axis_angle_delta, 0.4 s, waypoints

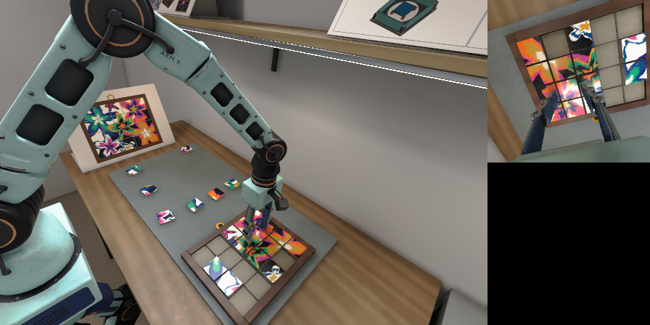R 493 -172 59, 0 0 -100, -100 -1 0, 58. Base. Camera 127 -456 598, 59 58 -56, 73 -69 6

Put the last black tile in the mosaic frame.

position: 2.0 15.7 1.6; rotation: 0.04 0.01 1.00 2.6
